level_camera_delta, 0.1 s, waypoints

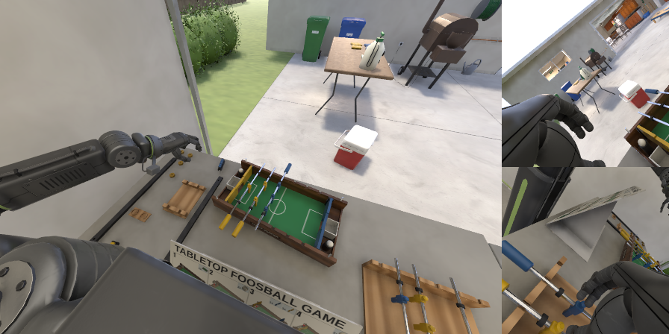R 436 551 -84, 0 100 0, -92 0 39, 30, tips 12 18 105, 20 60 105, 5 60 105, -8 34 56, -18 33 50. L -194 389 406, 27 91 30, -61 41 -68, 35, tips 13 -16 104, 20 -63 106, 5 -63 105, -8 -33 56, -18 -33 50. Base. Camera 680, 0 75 66, 100 0 0

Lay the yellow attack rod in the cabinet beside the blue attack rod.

R505550500499501501499t500500500i500499500m501500500l501500500 L499500501500500500499t500499500i500500500m500501500l500500500 B501500500
